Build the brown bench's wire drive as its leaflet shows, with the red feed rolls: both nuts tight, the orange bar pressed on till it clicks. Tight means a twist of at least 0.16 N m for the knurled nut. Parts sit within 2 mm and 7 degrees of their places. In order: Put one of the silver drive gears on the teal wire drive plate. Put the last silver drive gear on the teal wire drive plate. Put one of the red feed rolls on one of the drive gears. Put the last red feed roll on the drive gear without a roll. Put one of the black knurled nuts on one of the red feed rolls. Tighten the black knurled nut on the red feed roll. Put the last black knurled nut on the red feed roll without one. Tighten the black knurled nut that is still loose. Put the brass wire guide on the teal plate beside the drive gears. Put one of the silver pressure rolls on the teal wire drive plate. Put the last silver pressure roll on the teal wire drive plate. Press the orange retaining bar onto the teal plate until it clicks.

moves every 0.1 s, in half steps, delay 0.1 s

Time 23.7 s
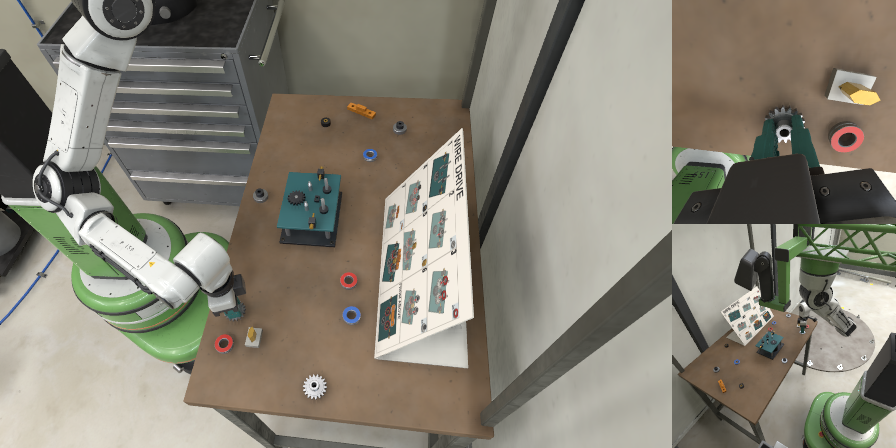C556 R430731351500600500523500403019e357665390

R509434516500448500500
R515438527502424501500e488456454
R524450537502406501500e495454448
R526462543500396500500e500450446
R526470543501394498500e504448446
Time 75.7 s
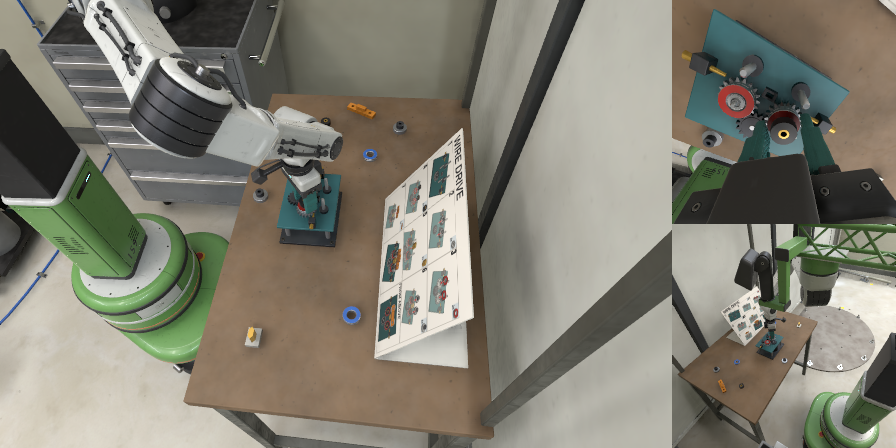C556 R471708407500600500554500416038e448589355

hold
hold
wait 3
R500500500500500500491
hold
hold
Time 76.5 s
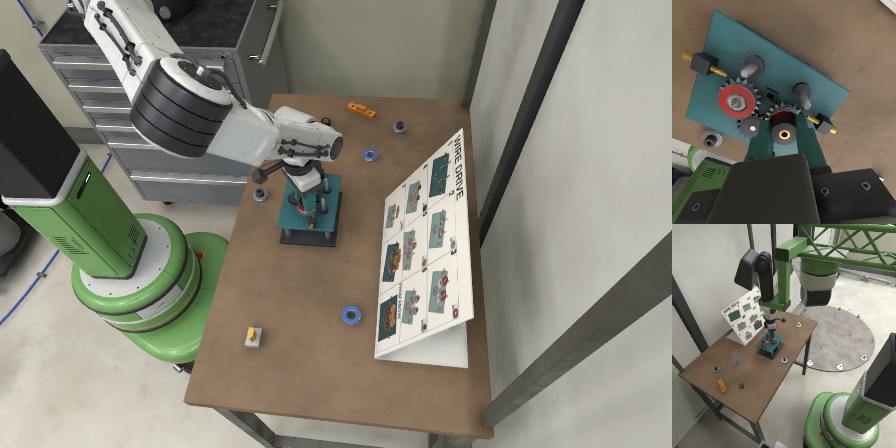C556 R471708407500600501554501416028e448589355

R500500500500550500500
R500500500500600500500
R500500500500620500500e429574463
R500500500500620500500
R500500500500620500500e442566479
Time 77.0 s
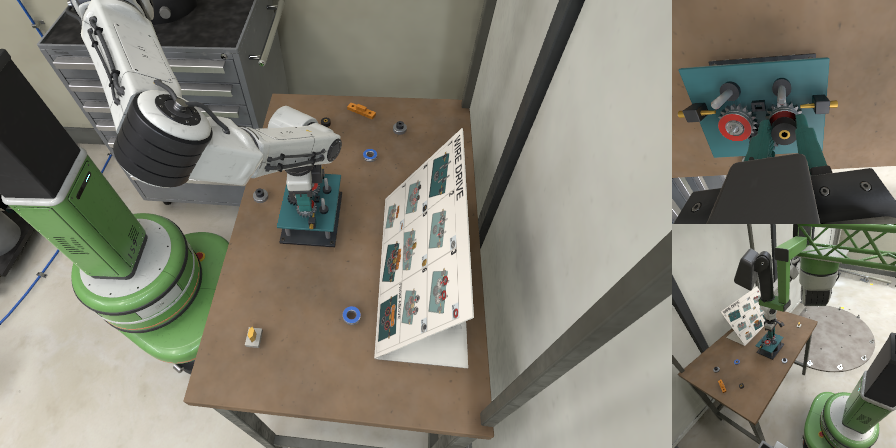C556 R471708407500600500488500401028e440597350

R500500500500620500500
R500500500500622500500
R499500502500622500500e457556496
R501500503500622500500
R501500503500620500500e456562502
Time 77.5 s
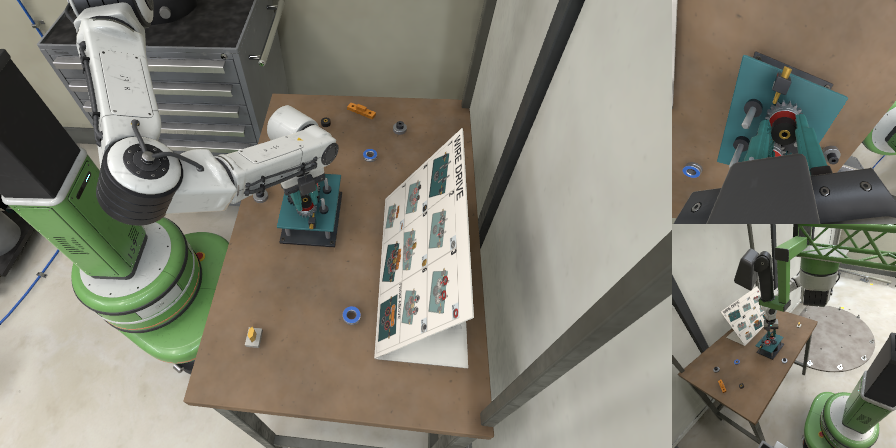C556 R471708407500600500405500467028e427613347

R502500501500620500500
R502500501502620501500
R502500501502618501500e460560514
R502500501500612500500
R502500501500614500500
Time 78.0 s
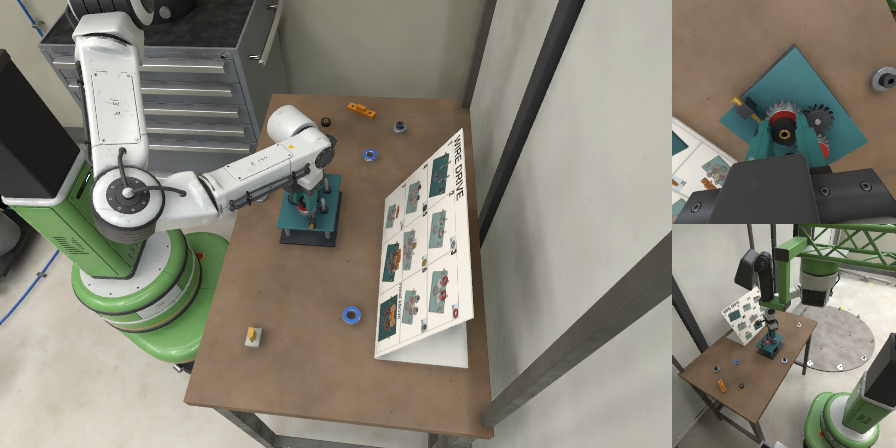C556 R471709407500600500428500569028e415629349

R502500501502618501500
R502500501500620500500
R502500501500620500500
R504500501500622500500e463568539
R502500501500622500500
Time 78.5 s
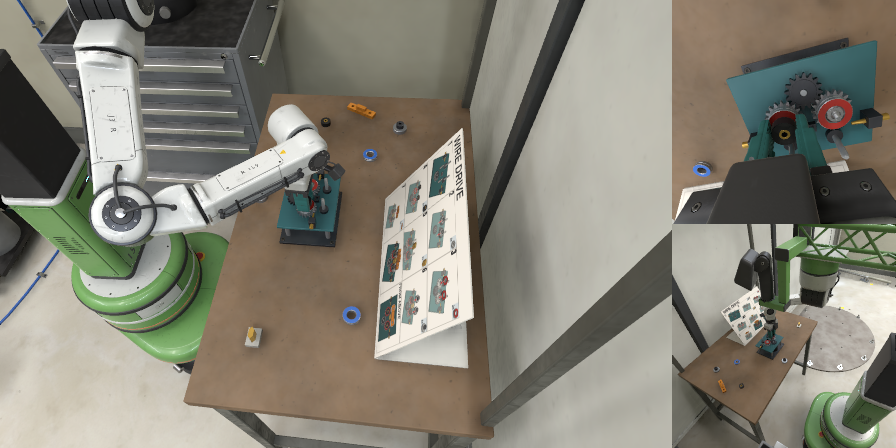C556 R471709407500600500529501596028e406644355

R502500501501622498500e463572554
R503500499501618498500
R503500499501580498500
R503500499500534500500
hold
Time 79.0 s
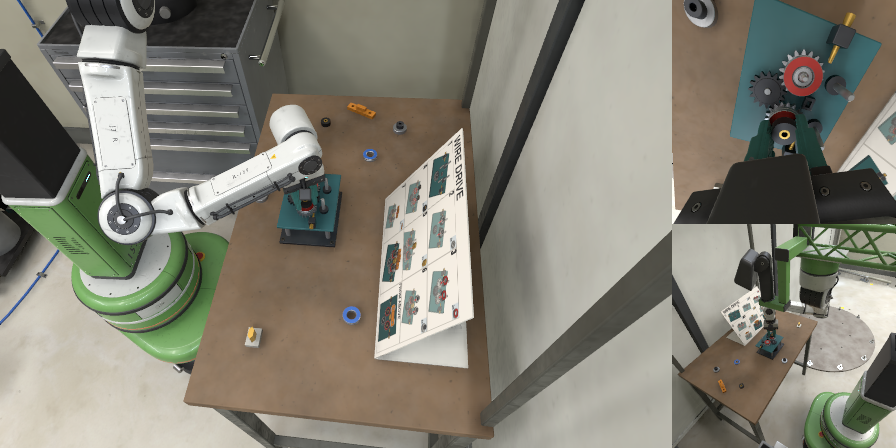C556 R471709407499600500594501535028e398660368

hold
R500500500500500500500
hold
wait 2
R500500500500500500500
hold
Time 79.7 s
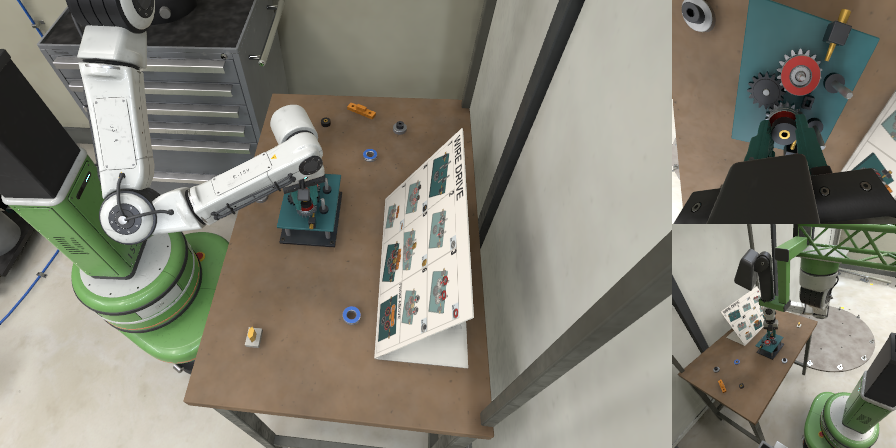C556 R471709407499600500594501533028e399661369

hold
hold
hold
R500500500500500500514
R500500500500500500509
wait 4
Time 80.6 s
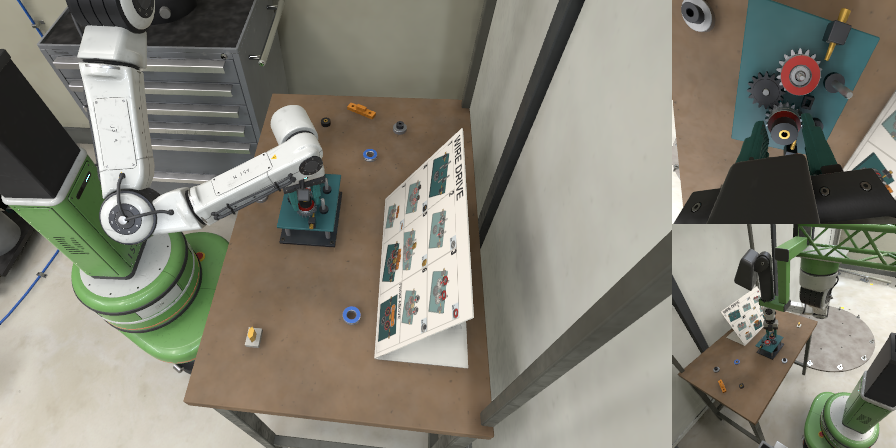C556 R471709407499600500594501533037e399661369

R500498500501474498500
R500498500501426498500
R501500498501392498500e525438448
R503500499501380498500
R500500500500380500500e536432454
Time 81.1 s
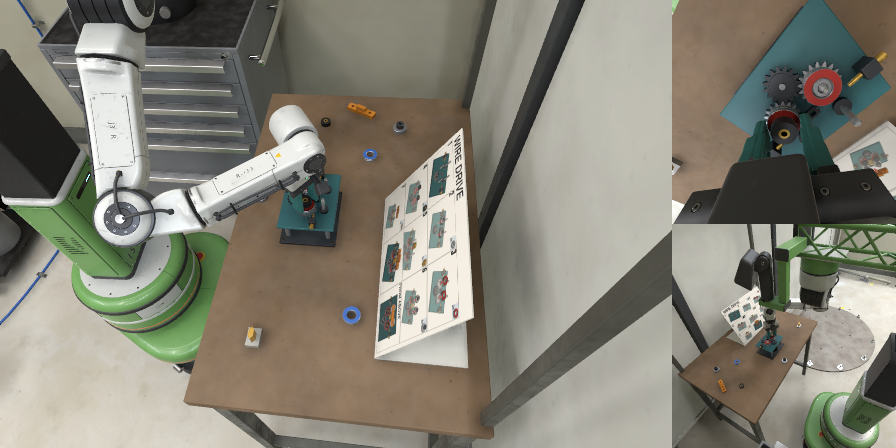C556 R471709407500600500561500579037e402653361

R500498500500380500500
R499498502502380501500e537434465
R500498500502380501500
R500500500500380500500
R500500500500378500500e539436479
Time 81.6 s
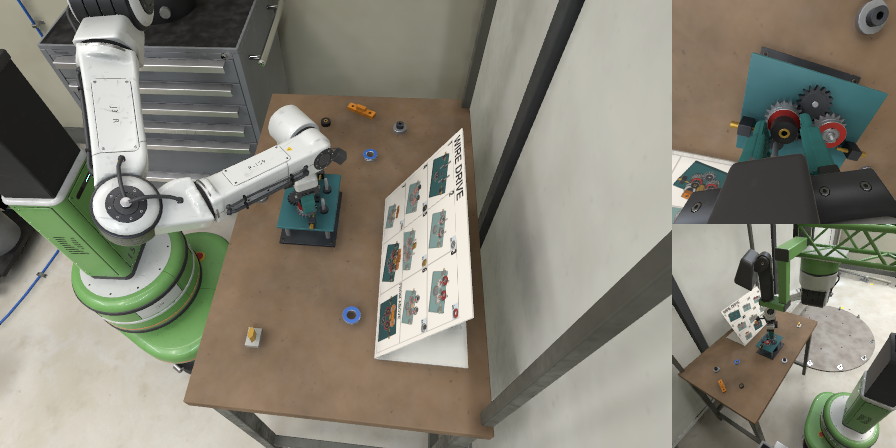C556 R471709407500600500456500590037e412635351

R498500499502378501500
R500498500502380501500
R500498500500380500500e542442493
R500498500500380500500
R500500500502378501500
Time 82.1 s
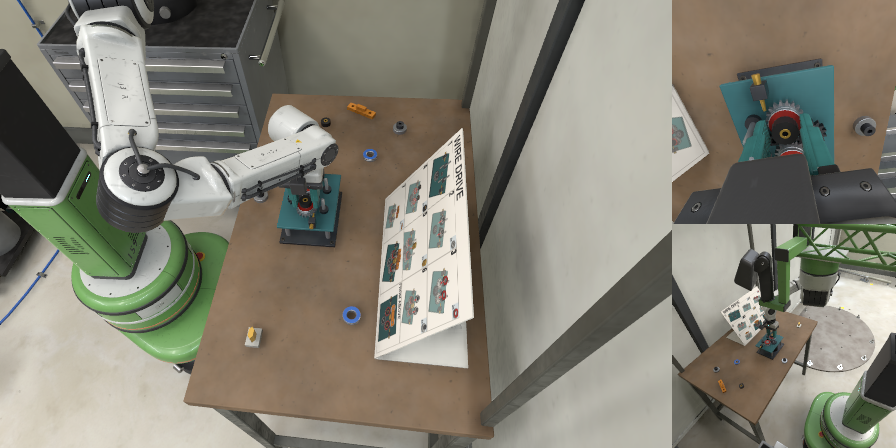C556 R471709407500600499400500499037e424618347

R500500500502378501500e542444504
R500500500500380500500
R498498499500380500500e539450509
R500498500500378500500
R500500500502380501500
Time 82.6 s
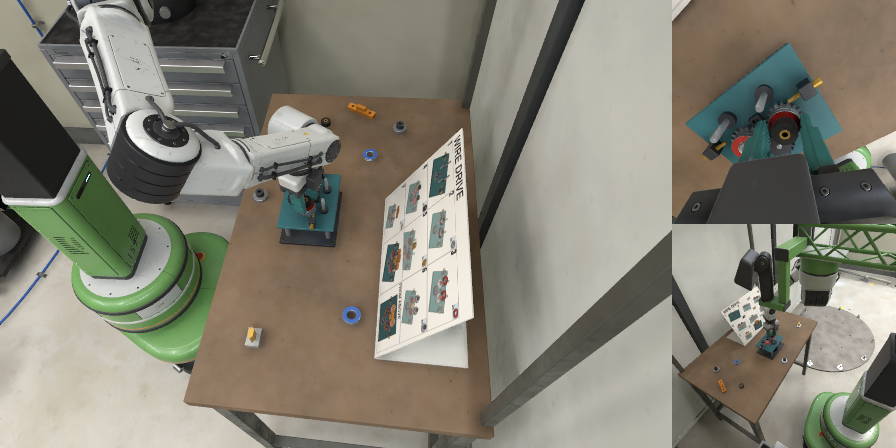C556 R471709407500600500458500409037e436603349

R500500500500380500500e544458520
R500498500500378500500
R499498502500400500483
R500498500500448500500
hold
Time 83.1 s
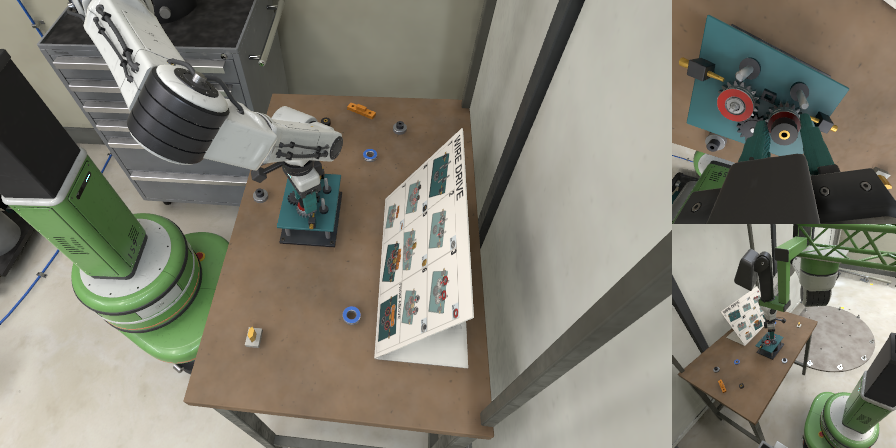C556 R471709407500600500553500415037e447591354

R500500500
hold
hold
R500500500500524500500
R500500500500570500500e471530482
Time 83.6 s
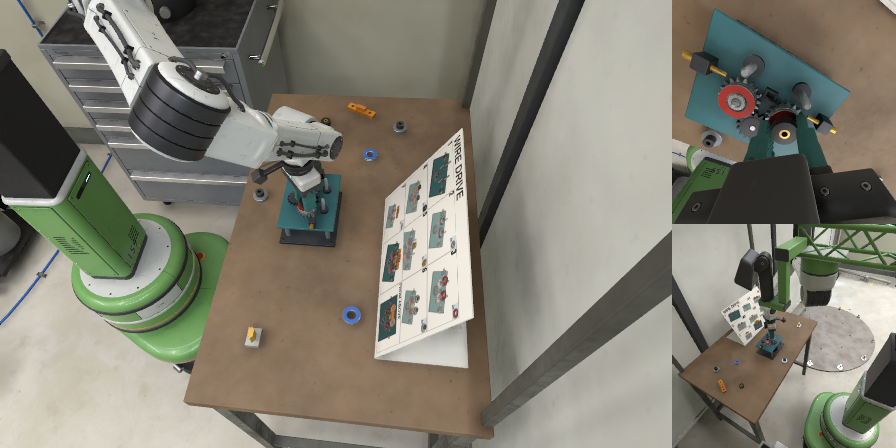C556 R471709407500600500553500415029e448590354

R500500500500606500500
R500500500500620500500
R500500500500622500500
R500500500500620500500e454550482
R500500500500620500500
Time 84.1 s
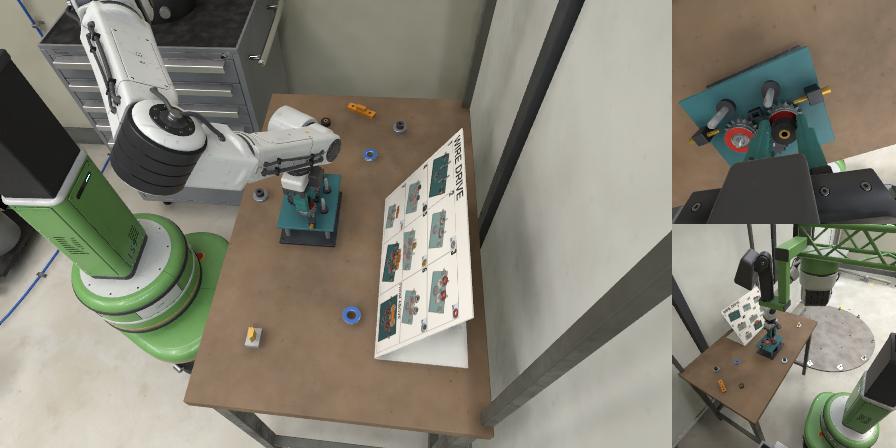C556 R471709407500600500458500409029e438600349

R500500500500622500500
R500500500500622500500e454556492
R502500501500620500500
R502500501500620500500e456562502
R502500501500622500500
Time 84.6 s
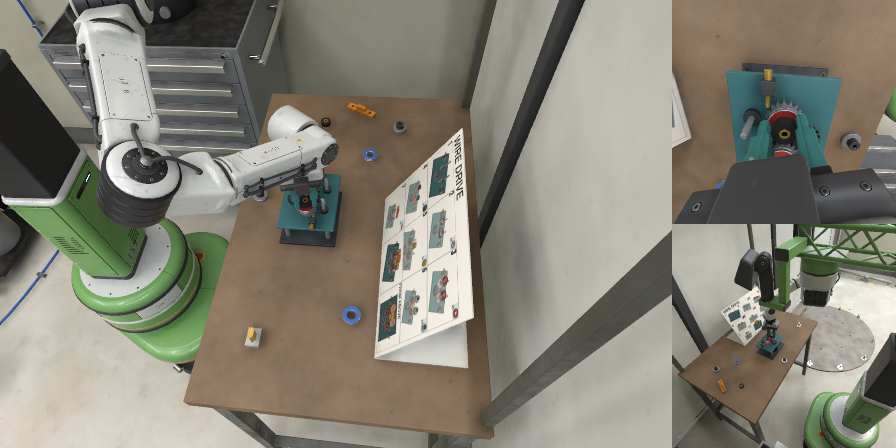C556 R471709407500600500400500498029e426614347

R502500501500622500500
R502500501500620500500e456564513
R502500501500620500500
R502500501500622500500
R502500501500622500500e457570526
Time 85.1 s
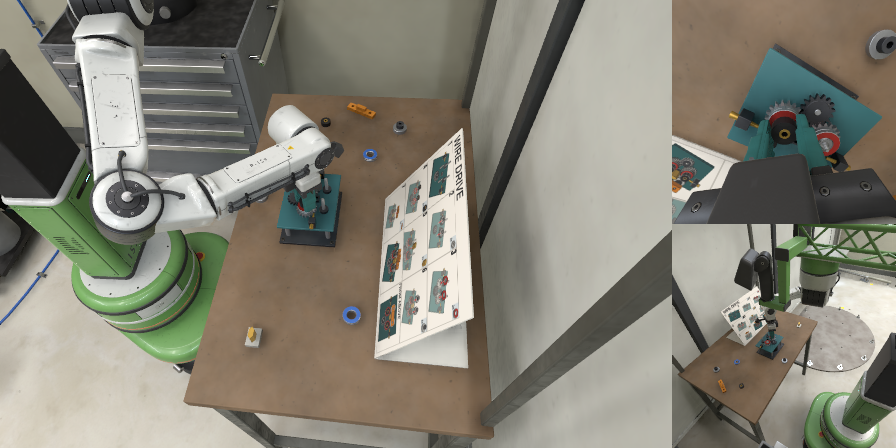C556 R471709407500600500455500589029e414631350

R502500501500620500500
R502500501501620498500e459572539
R502500501500622500500
R502500501500622500500e465570551
R502500501498620499500
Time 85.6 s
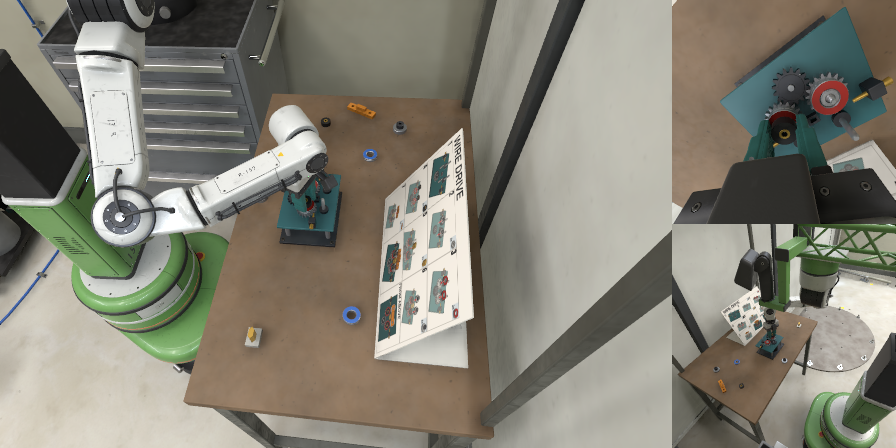C556 R471709407499600500561500579029e404649359

R502500501498598499500
R503500499500552500500e486532529
hold
hold
R500500500500500500500
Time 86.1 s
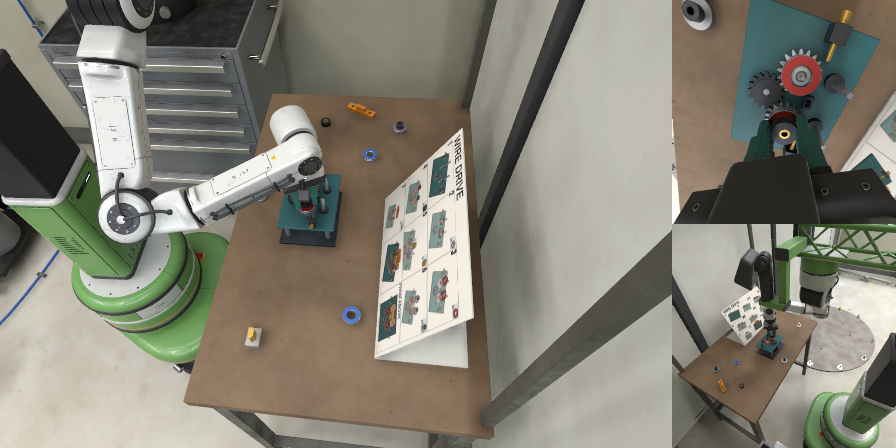C556 R471709407499600501594500534029e398661368

hold
hold
hold
R500500500500500500500
hold
hold
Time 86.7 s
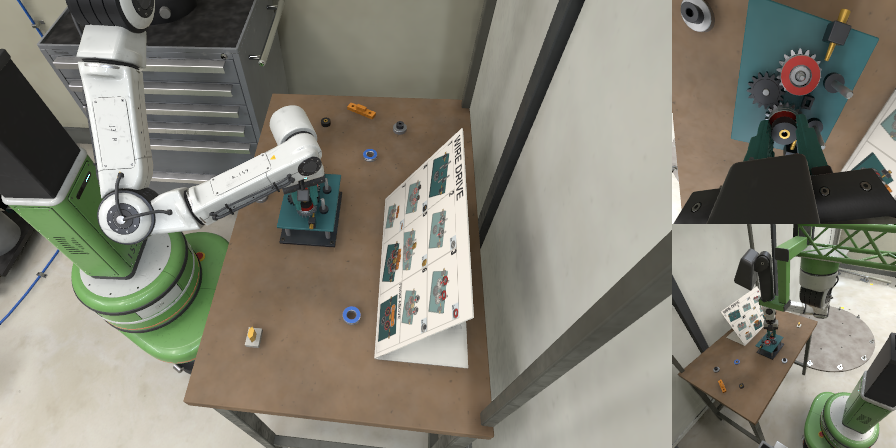C556 R471709407500600501594500533029e398661368

hold
hold
R500500500500498500514
R500500500500498500508
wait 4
R499500502500470500500
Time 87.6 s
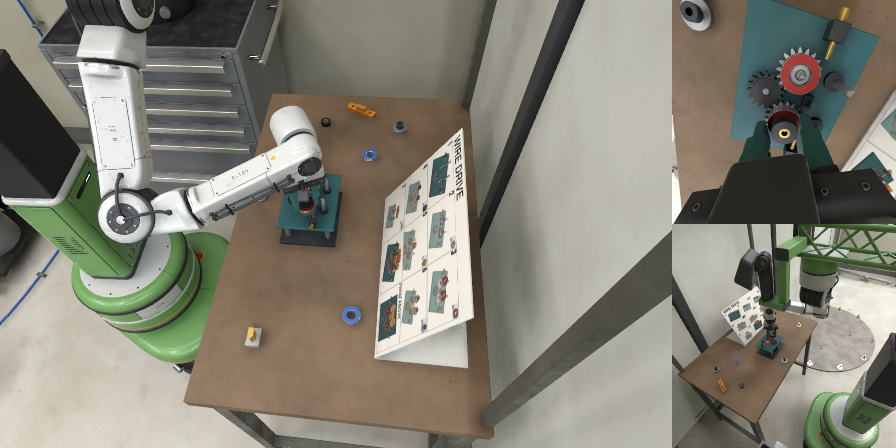C556 R471709407500600501594500533037e398661368

R500500500498422499500
R503500499501390498500e530436447
R500500500500380500500
R500498500500380500500e535434456
R500498500502380501500
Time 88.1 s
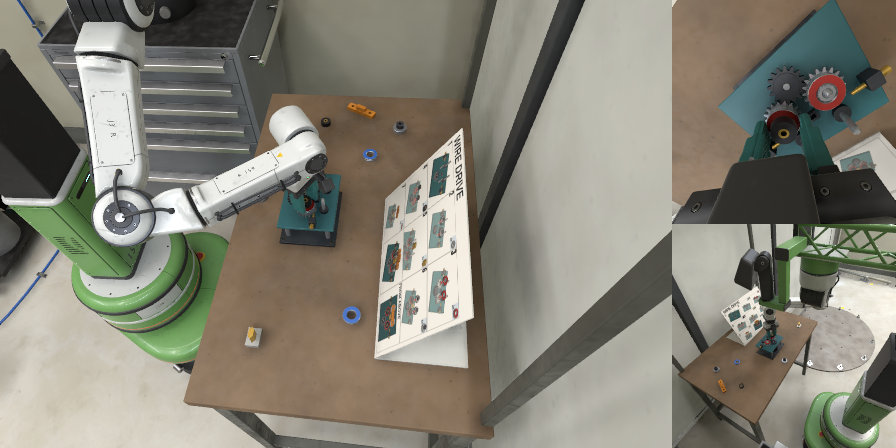C556 R471709407500600500550500587037e404649358

R500500500502380501500
R500500500503378499500e538432470
R500498500503378499500
R500498500500380500500e540438481
R500498500500380500500
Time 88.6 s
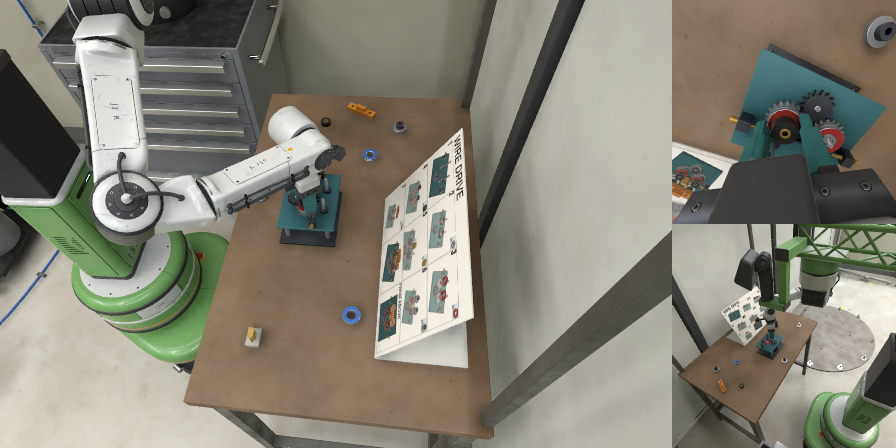C556 R471709407500600500444500583037e415630349

R499500502500380500500
R500500500500378500500e540442492
R500498500502378501500
R498498499502380501500
R500500500500380500500e543446504
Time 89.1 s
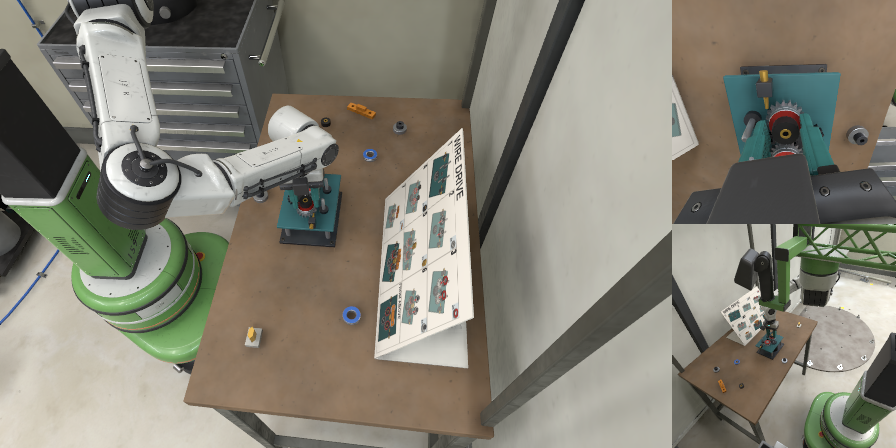C556 R471709407500600500401500485037e427614347

R500500500500380500500
R500498500500380500500
R500498500500378500500e542452514
R498500499500378500500
R498500499500380500500
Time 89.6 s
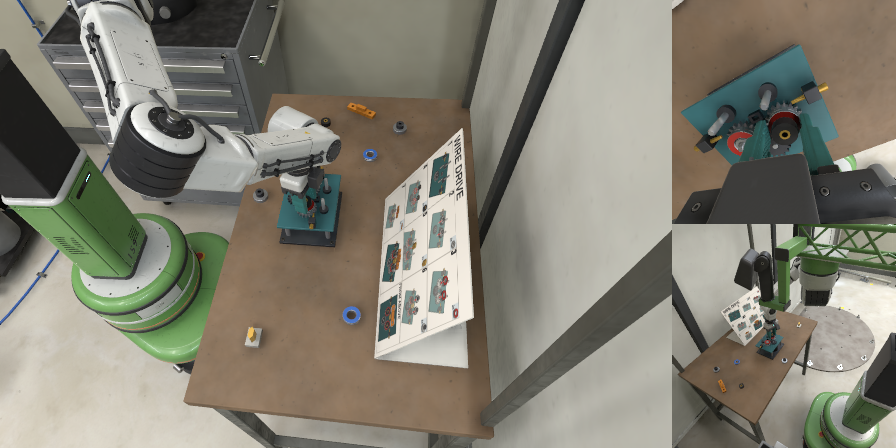C556 R471709407500600500470500405037e439600350

R500500500500380500500e544456524
R500498500499406502483
R500498500499454502500
R500498500500488500500
hold
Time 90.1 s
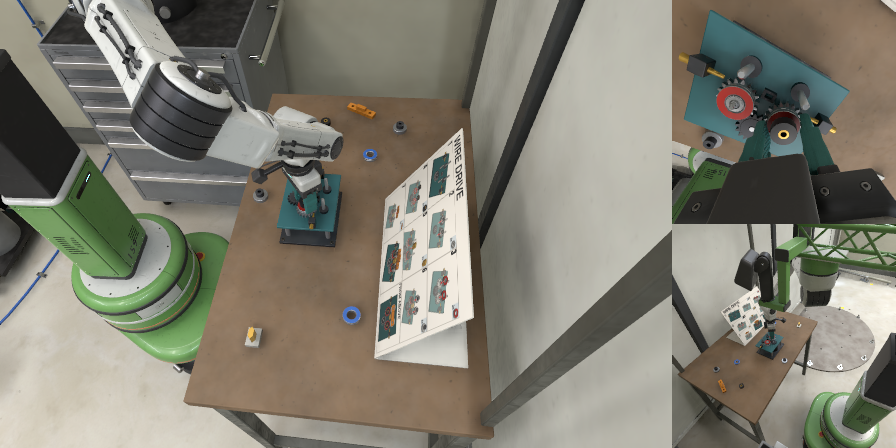C556 R471709407500600500554500416037e448590355

hold
R500500500500500500500
hold
hold
R500500500500526500500
R500500500500574500500
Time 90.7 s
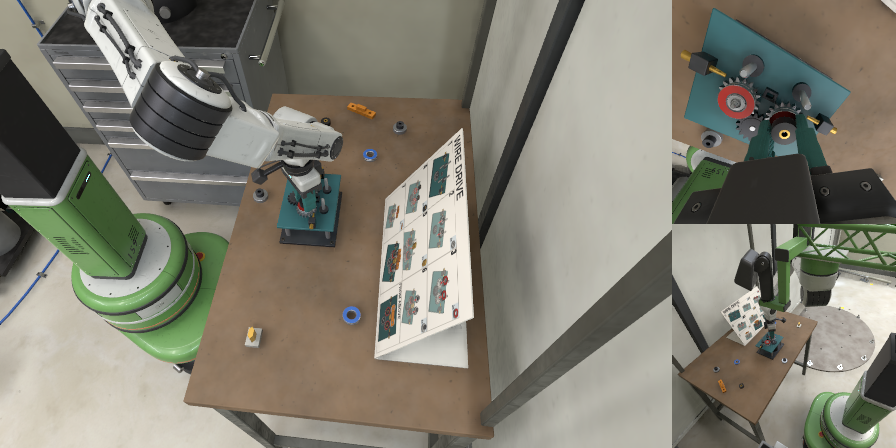C556 R471709407500600500554500416028e448590355

R500500500500608500500e458542475
R500500500500620500500
R500500500500622500500
R500500500500622500500e453554483
R500500500500620500500
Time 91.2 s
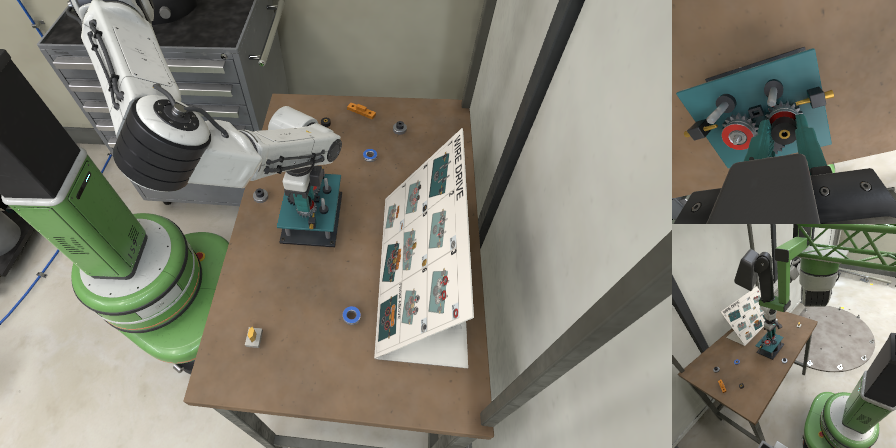C556 R471709407500600500467500406028e439600350

R500500500500620500500
R500500500500622500500e452556492
R502500501500622500500
R502500501500622500500
R502500501500620500500e455560504
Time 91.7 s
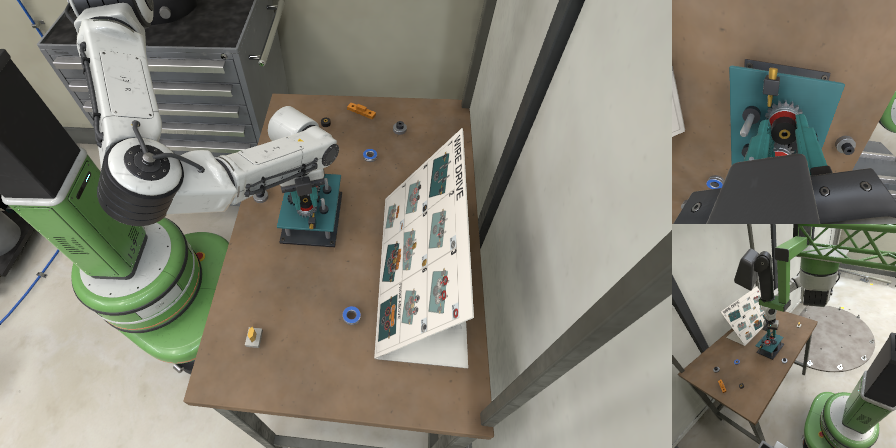C556 R471709407500600500401500489028e426615347

R502500501500620500500
R502500501500622500500e456564513
R502500501500622500500
R502500501500620500500e457568522
R502500501500620500500
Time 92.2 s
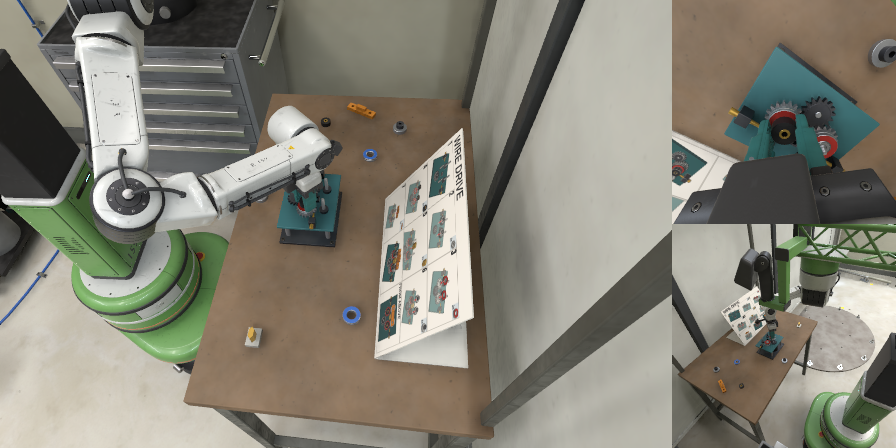C556 R471709407500600500447500585028e414631350

R502500501500622500500e459570533
R502500501500622500500
R502500501500620500500e463570544
R502500501500620500500
R502500501500622500500e469570557
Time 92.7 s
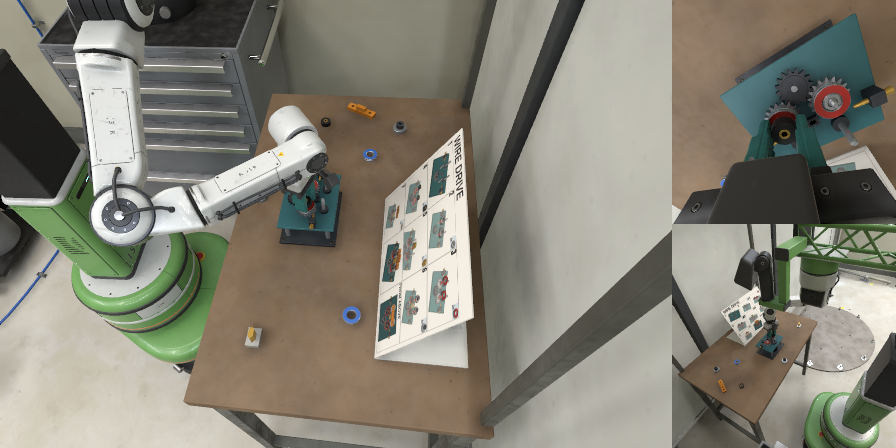C556 R471709407500600500553500585028e403649359

R502500501500594500500
R502500501500546500500
hold
hold
R500500500500500500500
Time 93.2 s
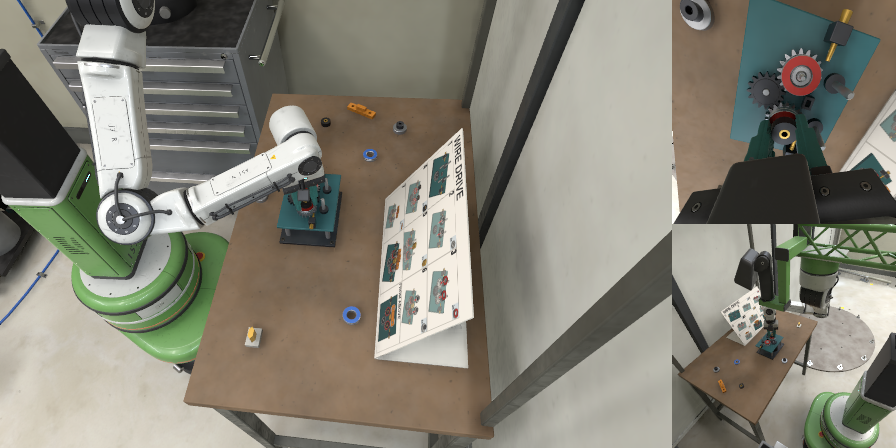C556 R471709407500600500594500534028e398660368

hold
hold
hold
R500500500500500500500
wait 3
R500500500500500500515
R500500500500500500509
hold
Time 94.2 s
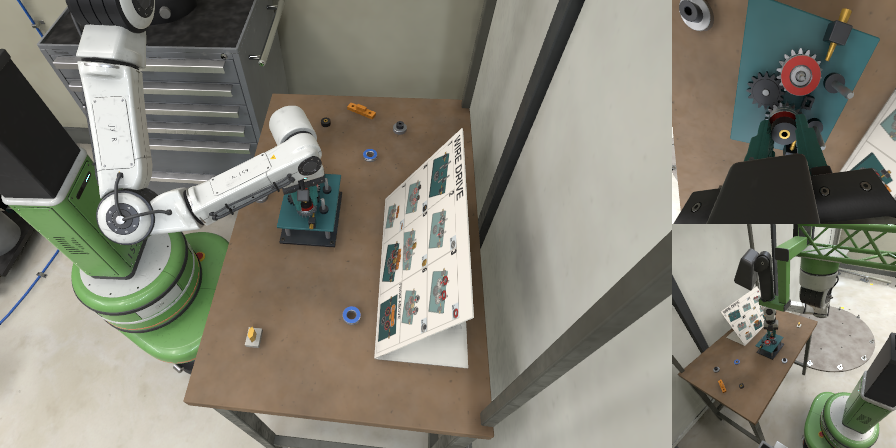C556 R471709407500600500594500533028e398660368

hold
hold
R500498500500466500500
R500500500500418500500
R501500498500388500500e531436448
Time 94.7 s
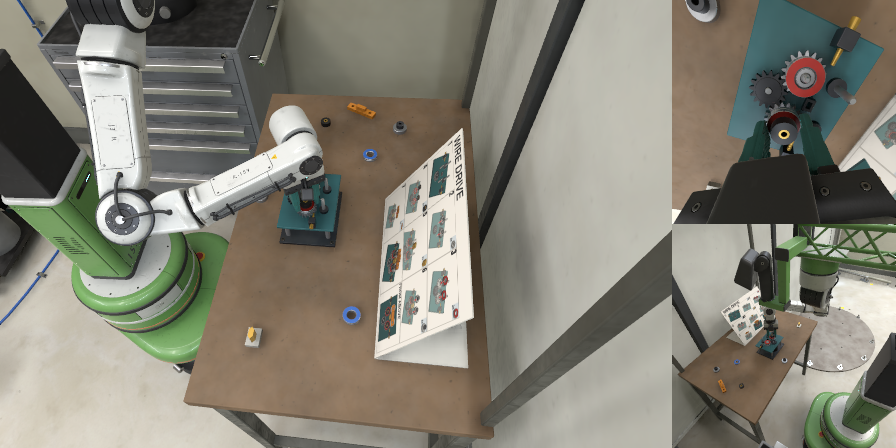C556 R471709407500600500587500550037e399658366

R500500500500380500500
R500498500500380500500e537432456
R500498500502380501500
R500500500502380501500e539434468
R500500500500378500500
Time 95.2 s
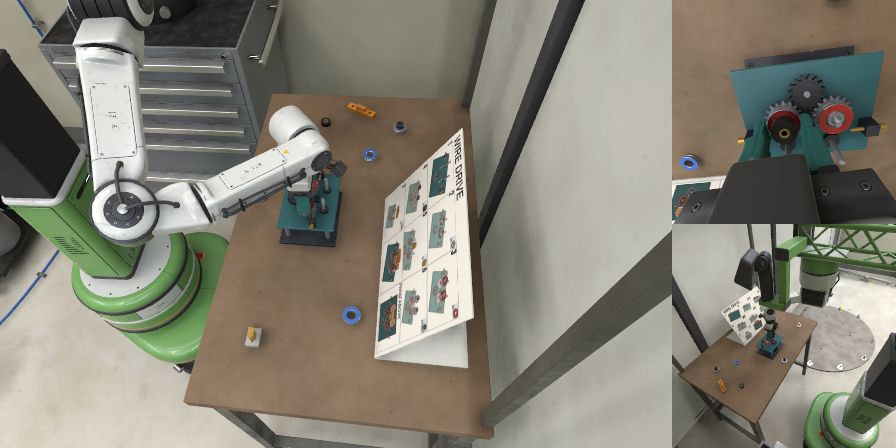C556 R471709407499600500494500600037e409640353

R499498502500378500500e539436477
R500498500502380501500
R500500500502380501500
R500500500502380501500e540440490
R500498500502380501500
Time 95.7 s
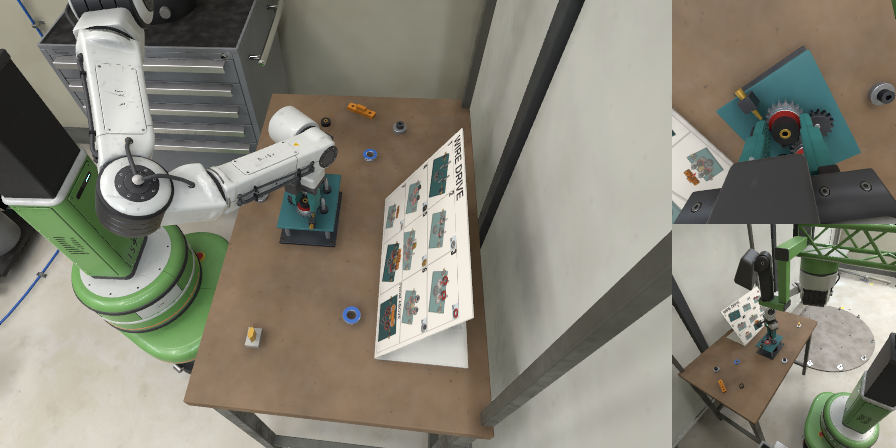C556 R471709407500600500408500538037e421622348

R500498500501378498500
R500500500501378498500e542444502
R498500499500380500500
R500498500499380502500e545452511
R500498500500378500500
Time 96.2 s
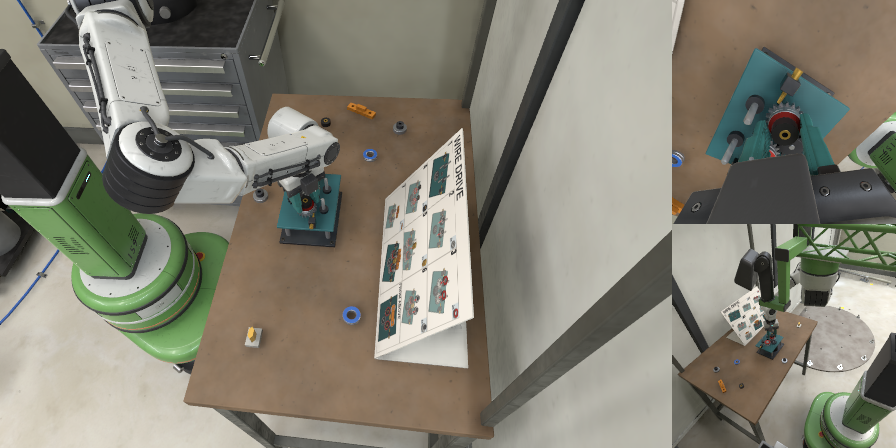C556 R471709407500600500425500433037e432607348

R500500500502378501500
R498500499500380500500
R500498500500380500500e541458521
R500498500500380500483
R500498500500410500500
